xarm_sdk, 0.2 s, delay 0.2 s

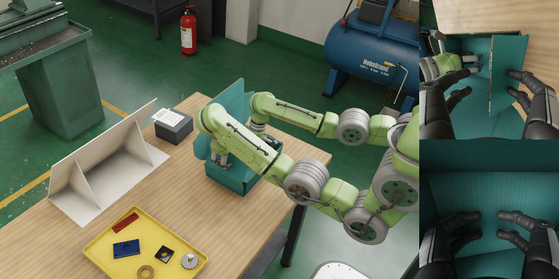R 582 0 3, 0 17 -99, -3 99 17, 24, tips 19 -20 130, 18 20 131, -18 20 130, -18 -20 130. L 580 131 141, 1 -46 -89, -2 89 -46, 64, tips 19 40 141, 18 -40 141, -18 -40 141, -18 43 143. Base. Camera 74 872 1018, 47 -57 -67, -77 -63 0
right.set_servo_cartesian([582.4, -0.4, 3.3, 170.2, 0.4, -178.3])
right.set_gripper_position(160)
right.move_thumb(18.7, -19.6, 130.1)
right.move_index(18.4, 20.2, 130.6)
right.move_middle(-18.4, 19.8, 130.2)
right.move_ring(-18.4, -19.6, 130.4)
left.set_servo_cartesian([580.2, 130.7, 141.2, -152.8, 0.3, -178.8])
left.set_gripper_position(429)
left.move_thumb(19.1, 39.6, 140.8)
left.move_index(18.4, -40.0, 140.7)
left.move_middle(-18.4, -40.0, 140.6)
left.move_ring(-18.4, 42.9, 143.0)
base.move(0.0, 0.0, 0.0)

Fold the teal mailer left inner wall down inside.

right.set_servo_cartesian([580.7, -0.4, -2.3, 170.0, 0.0, -178.5])
right.set_gripper_position(179)
right.move_thumb(17.7, -22.5, 132.1)
right.move_index(18.4, 19.8, 129.9)
right.move_middle(-18.4, 20.3, 129.9)
right.move_ring(-18.4, -23.1, 133.1)
left.set_servo_cartesian([579.4, 242.7, 128.5, -143.0, 0.2, -178.8])
left.set_gripper_position(434)
left.move_thumb(18.4, 41.0, 139.9)
left.move_index(18.4, -40.2, 141.5)
left.move_middle(-18.4, -40.1, 141.4)
left.move_ring(-18.4, 40.6, 141.4)
